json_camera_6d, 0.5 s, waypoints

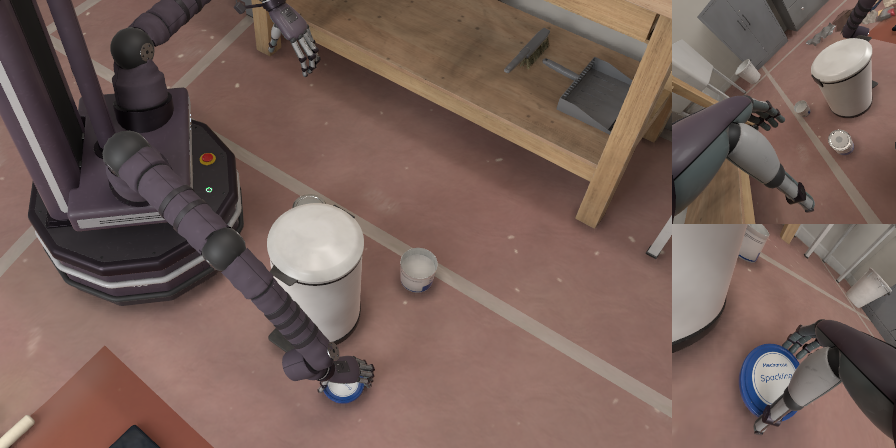R 21 429 2047, 4 59 81, 94 -29 17, 112, tips 15 -24 138, 21 104 141, 4 104 141, -12 98 136, -28 99 120. L -128 -444 2031, 0 60 80, -74 -54 40, 114, tips 15 25 137, 21 -109 141, 4 -109 140, -13 -110 136, -28 -111 118. Camera 1931, 0 -60 -80
{"right": {"position": [0.021, 0.429, 2.047], "rotation": [-0.335, -0.752, 0.567, 0.941, -0.293, 0.167], "gripper": 0.112, "thumb": [0.015, -0.024, 0.138], "index": [0.021, 0.104, 0.141], "middle": [0.004, 0.104, 0.141], "ring": [-0.012, 0.098, 0.136], "little": [-0.028, 0.099, 0.120]}, "left": {"position": [-0.128, -0.444, 2.031], "rotation": [-0.673, 0.593, -0.442, -0.739, -0.539, 0.404], "gripper": 0.114, "thumb": [0.015, 0.025, 0.137], "index": [0.021, -0.109, 0.141], "middle": [0.004, -0.109, 0.140], "ring": [-0.013, -0.110, 0.136], "little": [-0.028, -0.111, 0.118]}}

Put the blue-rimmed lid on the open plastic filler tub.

{"right": {"position": [0.123, 0.382, 2.004], "rotation": [-0.234, -0.780, 0.580, 0.971, -0.212, 0.107], "gripper": 0.098, "thumb": [0.015, -0.012, 0.142], "index": [0.020, 0.095, 0.142], "middle": [0.004, 0.099, 0.141], "ring": [-0.012, 0.097, 0.136], "little": [-0.028, 0.099, 0.120]}, "left": {"position": [-0.128, -0.444, 2.032], "rotation": [-0.675, 0.592, -0.441, -0.738, -0.540, 0.405], "gripper": 0.114, "thumb": [0.015, 0.024, 0.137], "index": [0.021, -0.109, 0.141], "middle": [0.004, -0.110, 0.140], "ring": [-0.013, -0.110, 0.136], "little": [-0.028, -0.111, 0.118]}}
